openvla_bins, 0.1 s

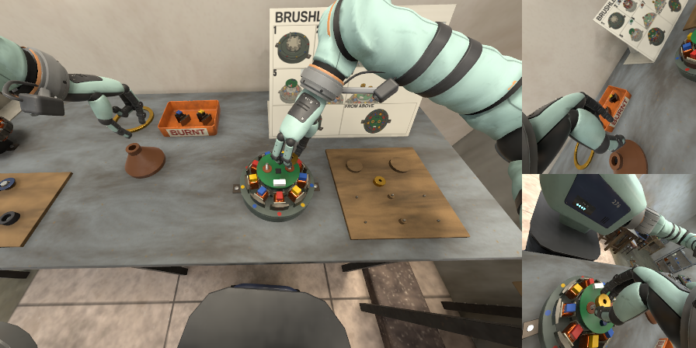R 60 -33 339, 2 54 84, -76 55 -34, 18, tips 13 23 104, 20 54 106, 5 54 105. L -249 -95 343, 2 55 84, -32 80 -51, 16, tips 13 -19 104, 13 -59 105, 6 -36 62. Base. Head 3 41. Camera 1233, -1 -55 -84

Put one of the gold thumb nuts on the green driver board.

128 129 129 128 128 128 10 128 128 128 128 128 128 128 128 128 128 128 128 128 128 128 51 128 128 128 128 128 128 128 128 128 128 128 128 128 128
